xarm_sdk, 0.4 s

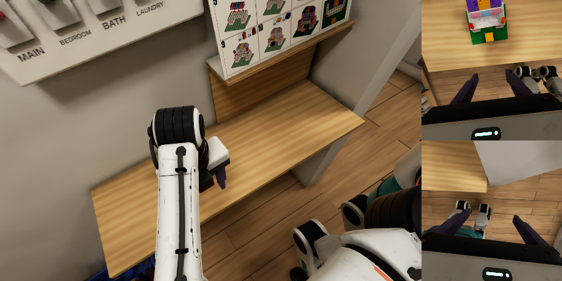R 299 -197 282, 0 0 -100, 0 -100 0, 128. L 286 459 159, 1 0 -100, 14 -99 0, 80. Base. Camera 81 463 652, 56 -13 -82, -39 -91 -13
right.set_servo_cartesian([299.1, -197.4, 281.6, 179.8, -0.1, -0.1])
right.set_gripper_position(850)
left.set_servo_cartesian([285.8, 459.0, 159.4, 179.9, -0.8, 8.0])
left.set_gripper_position(530)
base.move(0.0, 0.0, 0.0)

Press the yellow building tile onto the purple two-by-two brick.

right.set_servo_cartesian([299.0, -197.3, 281.5, 179.8, -0.1, -0.1])
left.set_servo_cartesian([284.1, 458.4, 159.8, 180.0, 0.0, 8.0])
base.move(0.0, 0.1, 0.0)
